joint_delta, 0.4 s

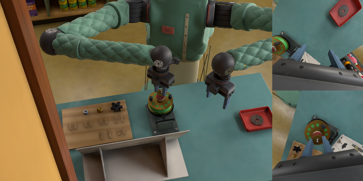R joints 107 34 -86 115 -72 96 -67, 625 -26 152, 0 0 -100, 50 86 0, 31. L joints 127 48 -108 110 116 -91 20, 689 213 203, 0 0 -100, 61 79 0, 75. Torso joints 453. Camera 1808 104 1514, -65 -13 -75, -16 99 -4

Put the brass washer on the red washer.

R492503496506490494502495
